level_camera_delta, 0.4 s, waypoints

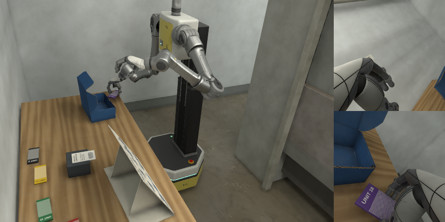R -354 959 1898, -1 100 1, -94 -1 33, 50, tips 13 15 134, 25 82 135, 6 82 135, -11 47 60. L -206 568 1366, -63 77 12, 75 64 -14, 34, tips 15 -26 134, 25 -76 136, 6 -76 135, -11 -76 131. Base. Camera 1009, 2 50 87, 100 -5 0

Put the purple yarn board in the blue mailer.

R489446471499449499486t501513498i499493499m500494499r500500500 L500500500500500500501t500499500i500500500 B500500500
